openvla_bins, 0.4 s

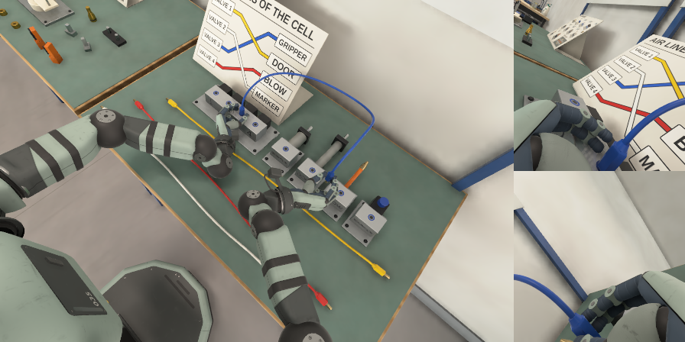R 177 19 676, 62 -63 47, 77 59 -23, 11, tips 12 26 104, 20 49 106, 6 49 104, -9 36 47. L -50 -181 847, 68 -56 48, 72 63 -28, 31, tips 13 -17 105, 20 -61 105, 6 -61 105, -8 -34 55. Base. Camera 738, 7 -45 -89

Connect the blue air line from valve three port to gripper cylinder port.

128 128 128 128 128 128 0 128 128 128 128 128 128 128 128 128 128 128 128 125 131 125 128 128 128 96 128 128 128 128 128 128 128 128 128 128 128 128 128 128 128
